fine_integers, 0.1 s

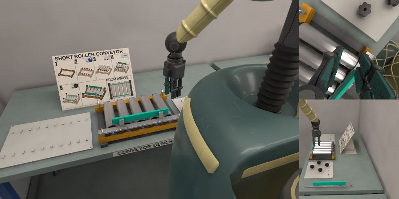R 561 -53 167, 0 0 -100, -96 -29 0, 34. Base. Camera -157 282 659, 79 -24 -56, -31 -95 -2
56072,-5297,16683,-25164,18741,37,3395,0,0,0

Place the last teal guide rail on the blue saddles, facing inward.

57545,-11840,16561,-26631,16756,-88,3395,10,0,2
